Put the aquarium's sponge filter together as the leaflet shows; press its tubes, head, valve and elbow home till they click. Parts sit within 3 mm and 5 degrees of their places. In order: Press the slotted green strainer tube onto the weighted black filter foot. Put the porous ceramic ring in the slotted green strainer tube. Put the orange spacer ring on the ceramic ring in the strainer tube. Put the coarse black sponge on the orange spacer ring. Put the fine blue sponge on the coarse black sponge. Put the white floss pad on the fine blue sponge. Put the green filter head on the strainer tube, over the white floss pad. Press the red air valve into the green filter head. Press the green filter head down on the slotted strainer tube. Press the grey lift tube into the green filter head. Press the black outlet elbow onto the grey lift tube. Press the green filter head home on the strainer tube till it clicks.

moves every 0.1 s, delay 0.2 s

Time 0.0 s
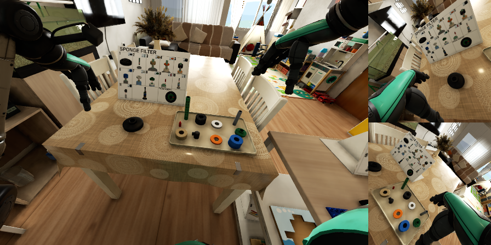C542 R562530332500600500474500596096t515488623i521606624m504606625r487607622l472604602e623512250 L432552333500600500526500404096t515512623i521394624m504394625r487393622l472396602e412567261 E484529

hold
R500497499 L500497499
R500491499e501497501 L500491499e503492499
R501484498501500500500e502490501 L501483499501500500500e505484496
R501477498e502479498 L501475498e506476493
R501473497e500471496 L500472498e505472493
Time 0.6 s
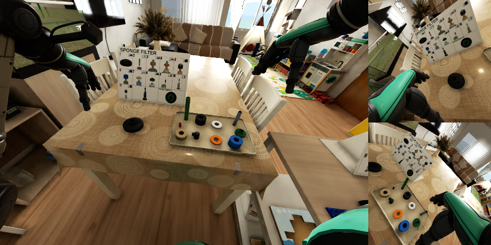C541 R561530333500600500474500596096t515488623i521606624m504606625r487607622l472604602e623513251 L432552334500600500526500404096t515512623i521394624m504394625r487393622l472396602e413567261 E484529

R500471499e499466496 L499471499e505470495
R499474500e499468495 L500475500e505473495
R499477501e499470495 L500478500e505475494
R500479500e500472495 L500479500e504476494
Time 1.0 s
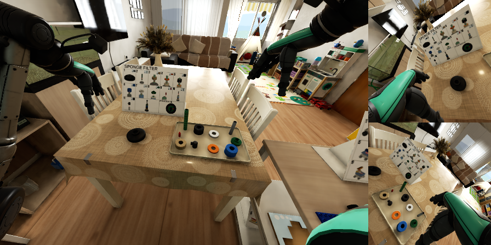C538 R560530338500600501473499596096t515488623i521606624m504606625r487607622l472604602e621512256 L430552339500600501527501404096t515512623i521394624m504394625r487393622l472396602e413567265 E484529

R500479500e500472495 L500479500e504476493
R500478500e500471495 L500478500e504475494
R500477500e499470496 L500477500e504475494
R500478500e499471496 L500478500e504475495
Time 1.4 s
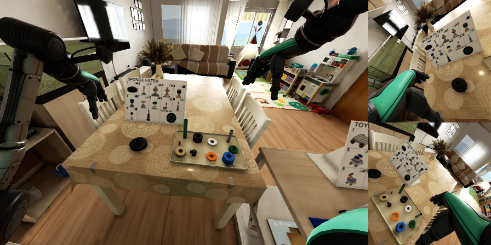C536 R558533343500600501473499596096t515488623i521606624m504606625r487607622l472604602e619511259 L429555344500600501527501404096t515512623i521394624m504394625r487393622l472396602e414568267 E484529

R500480501e499473496 L500481500e504477494
R500479501e499473497 L500481501e504477495
R500479501e499473497 L500479501e504476496
R500479500e499473498 L500479500e504476496
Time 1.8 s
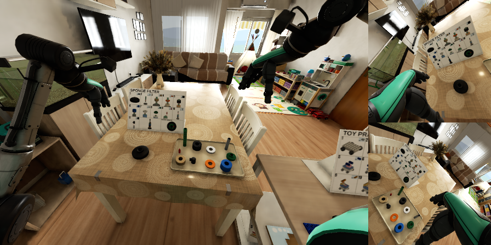C534 R557534347500600501473499596096t515488623i521606624m504606625r487607622l472604602e618510261 L428557348500600501527501404096t515512623i521394624m504394625r487393622l472396602e414569269 E484529

R500481501e499474499 L500481500e504478495
R499485501500500500500e500477499 L499486500e505481494
R499492501e500485500 L499493501499500500500e504488496
Re500495501 Le503496498
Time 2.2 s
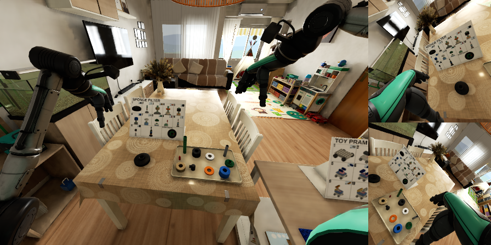C532 R556537351500600500473500596096t515488623i521606624m504606625r487607622l472604602e616509264 L427559351500600501527501404096t515512623i521394624m504394625r487393622l472396602e415570270 E484529

hold
hold
hold
R500498499500500500500
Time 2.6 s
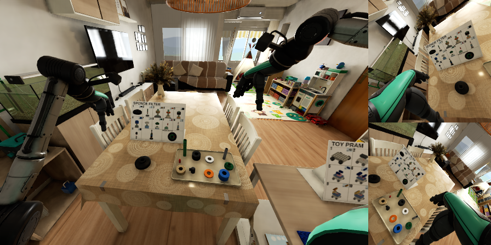C532 R555539351500600500473500596096t515488623i521606624m504606625r487607622l472604602e616510265 L426561352500600500527500404096t515512623i521394624m504394625r487393622l472396602e416571270 E484529

hold
B502499493
B507498480
R501500501 B513496465
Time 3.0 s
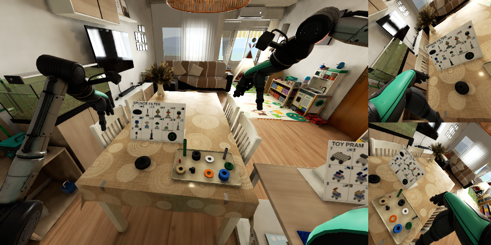C532 R555538351500600500473500596096t515488623i521606624m504606625r487607622l472604602e616510265 L426561352500600500527500404096t515512623i521394624m504394625r487393622l472396602e416571271 E484529

B517495451
B521493439
B524492429
B527491423
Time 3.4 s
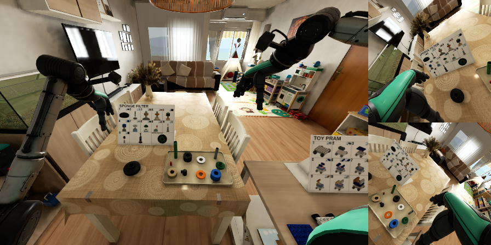C532 R556539351500600500473500596096t515488623i521606624m504606625r487607622l472604602e616510265 L426561352500600500527500404096t515512623i521394624m504394625r487393622l472396602e416571270 E484529

B527491421
B527491423
B525492428
B522493436
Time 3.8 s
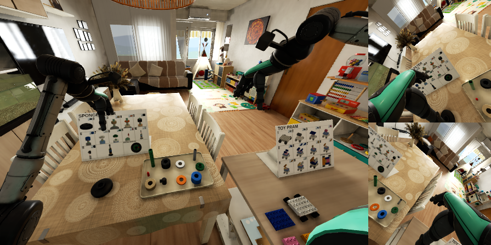C532 R556539351500600500473500596096t515488623i521606624m504606625r487607622l472604602e615510266 L426561352500600500527500404096t515512623i521394624m504394625r487393622l472396602e414571266 E484529

B518494448
B513496462
B508498477
hold
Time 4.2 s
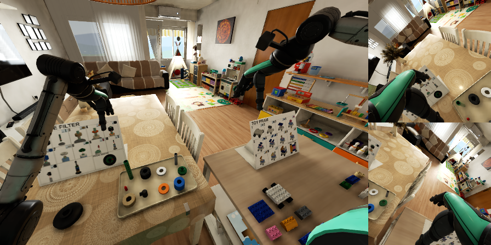C532 R556539351500600500473500596096t515488623i521606624m504606625r487607622l472604602e616510264 L426561352500600499527499404096t515512623i521394624m504394625r487393622l472396602e415571270 E484529

hold
hold
hold
hold
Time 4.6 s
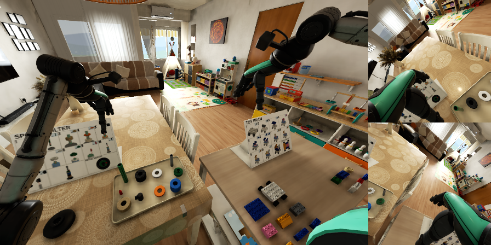C532 R556538351500600500473500596096t515488623i521606624m504606625r487607622l472604602e616510265 L426561352500600500527500404096t515512623i521394624m504394625r487393622l472396602e416571271 E484529

E501500
E516505
E545515
E581527
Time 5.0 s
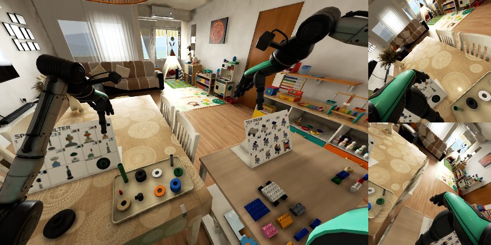C532 R556539351500600500473500596096t515488623i521606624m504606625r487607622l472604602e616510264 L427561352500600500527500404096t515512623i521394624m504394625r487393622l472396602e416571270 E484529

E609537
E621541
E613538
E586529
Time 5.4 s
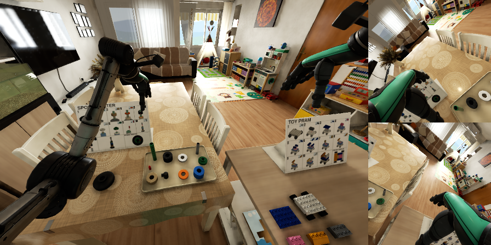C539 R598536323500600500510500599096t515488623i521606624m504606625r487607622l472604602e622507220 L478558371500600500490500401096t515512623i521394624m504394625r487393622l472396602e438568299 E506536

hold
hold
hold
hold
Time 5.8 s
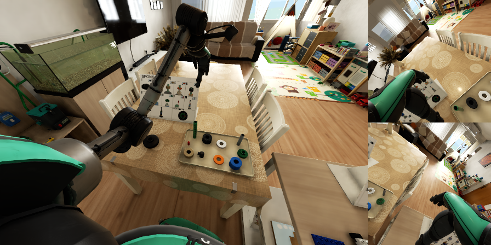C544 R621534292500600500538500592096t515488623i521606624m504606625r487607622l472604602e615505186 L520556373500600500461500408096t515512623i521394624m504394625r487393622l472396602e461566315 E522542

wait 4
Li501500500r500507501l500501501
Li502500500m501500500r500533498l502518507
Lm502500500r501561474l505549500
Li502500500r502553453l507561474
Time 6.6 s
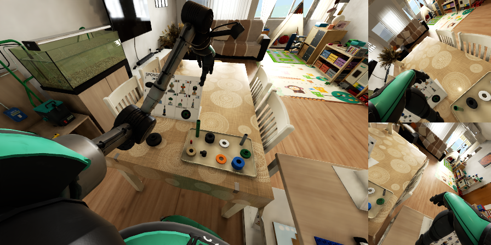C545 R621534291500600500539500592096t515488623i521606624m504606625r487607622l472604602e614505185 L521556372500600500461500408096t515512623i522395624m504394625r488399622l472397603e462566315 E523542

Lr499526452l504540454
Lr501506475l501514463
Lr501501494l500500482
Lr501500498
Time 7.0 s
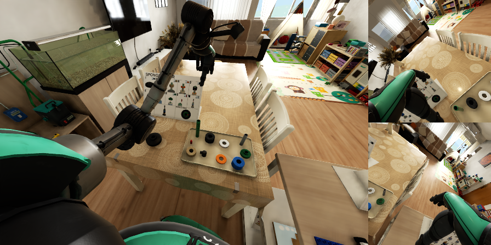C545 R621534291500600500539500592096t515488623i521606624m504606625r487607622l472604602e614505185 L521556372500600500461500408096t515512623i524395624m506394625r489460572l478462571e462566315 E523542

L500501500r501500498l500499497
L501508501r500500498l501500498
L501520502500501499500r500500497e498514493
L502536503r500500498e497525486
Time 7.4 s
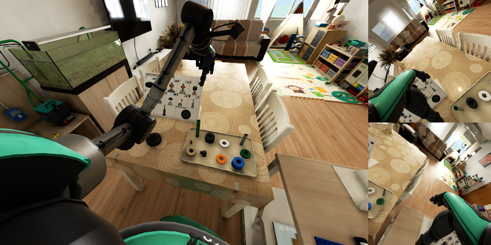C545 R621534291500600500539500592096t515488623i521606624m504606625r487607622l472604602e614505185 L521556373500600500461500408096t515512623i524395624m506394625r490460568l478461560e461567315 E523542

L501550503501502498500e496534479
L500560501e493539472
L496567498502501499500e491542467
L494568495502501499500e489540463
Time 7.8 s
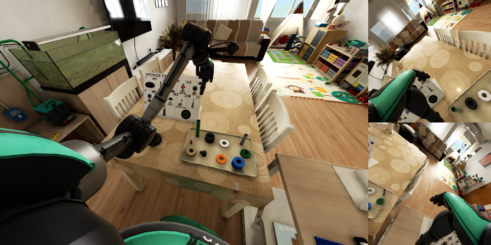C545 R621534291500600500539500592096t515488623i521606624m504606625r487607622l472604602e614505185 L522572374502600500459501409096t515512623i524395624m506394625r490460566l479461559e460579308 E523542

L491565492503501499500e489537462
L489556490503500500500e489530464
L489546489e491523469
L492531492e494514478
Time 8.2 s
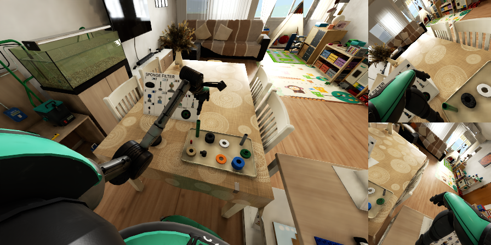C545 R621534291500600500539500592096t515488623i521606624m504606625r487607622l472604602e614505185 L519598372503600503458504410096t515512623i524395624m506394625r490460566l479461559e455593293 E523542

L495517496501500501500e497507488
hold
L500501499
hold
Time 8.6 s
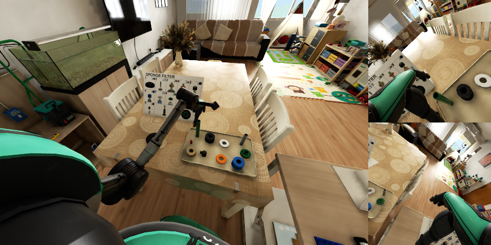C545 R621533291500600500539500592096t515488623i521606624m504606625r487607622l472604602e614505185 L516610369502600505458505409096t515512623i524395624m506394625r490460566l479461559e454597287 E523542

hold
hold
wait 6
L500500501t500496501i500507501m500504500e497499502
L500502502500499499500t500491501i500513501m500509500e494498504
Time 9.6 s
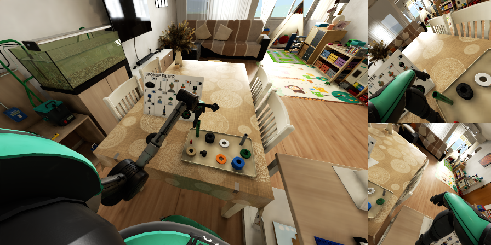C545 R621533291500600500539500592096t515488623i521606624m504606625r487607622l472604602e614505185 L517610369502600505458505409096t515512623i524395624m506394625r490460566l479461559e454597287 E523542

L501504504t500489501i500514500m500512500e493497506
L501507504t500487500i500511500m500512500e494497505
L501513504t500488500i500512500m500512500e496499502
L500519503t500488500i500512500m500512500
